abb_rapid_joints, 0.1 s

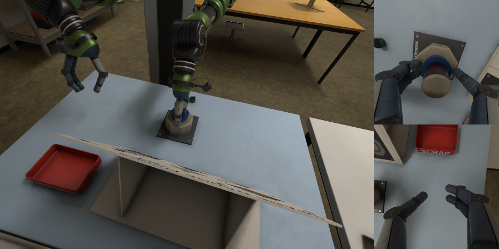R joints 27 -12 111 44 -89 71, 453 -311 962, 37 -9 -92, -23 -97 0, 35, tips 0 -27 145, 12 25 147, -12 25 147. L joints -32 9 80 -12 -51 -162, 523 -34 895, 0 0 -100, 95 -31 0, 64, tips 0 41 145, 12 -40 147, -12 -40 147. Torso joints 782. Base. Camera 937 -124 1316, -64 18 -75, 18 98 9
T_ROB_R: MoveAbsJ [27.0,-11.7,111.2,43.8,-89.1,71.3], vmax, fine, tool0;
T_ROB_R: g_MoveTo 35.1;
T_ROB_R: Set_thumb [0.0,-26.8,145.5];
T_ROB_R: Set_index [11.5,25.4,146.7];
T_ROB_R: Set_middle [-11.5,25.4,146.7];
T_ROB_L: MoveAbsJ [-31.9,9.4,79.9,-11.7,-50.7,-161.8], vmax, fine, tool0;
T_ROB_L: g_MoveTo 63.7;
T_ROB_L: Set_thumb [0.0,41.0,144.9];
T_ROB_L: Set_index [11.5,-40.0,146.9];
T_ROB_L: Set_middle [-11.5,-39.6,146.8];
Set_torso [782.5];
Set_base [0.0,0.0,0.0];

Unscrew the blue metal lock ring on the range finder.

T_ROB_R: Set_thumb [0.0,-26.9,144.9];
T_ROB_R: Set_index [11.5,25.9,146.4];
T_ROB_R: Set_middle [-11.5,25.9,146.4];
T_ROB_L: MoveAbsJ [-32.0,9.4,79.7,-12.2,-50.7,-161.0], vmax, fine, tool0;
T_ROB_L: g_MoveTo 54.6;
T_ROB_L: Set_thumb [0.0,36.0,146.0];
T_ROB_L: Set_index [11.5,-35.0,146.9];
T_ROB_L: Set_middle [-11.5,-34.6,146.8];
